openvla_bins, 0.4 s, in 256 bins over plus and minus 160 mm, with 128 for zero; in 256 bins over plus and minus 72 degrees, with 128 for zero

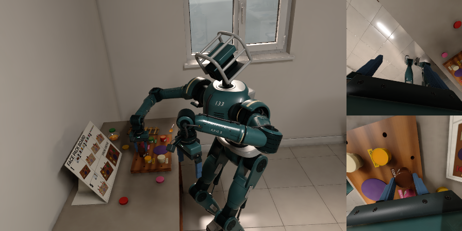R -195 209 1644, 9 87 48, -100 7 5, 45. L 62 196 1030, 9 88 47, -51 -37 77, 110. Base. Camera 1017, -9 -88 -47

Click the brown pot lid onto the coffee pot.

129 134 131 128 128 128 82 128 128 128 128 128 128 255 128 128 128
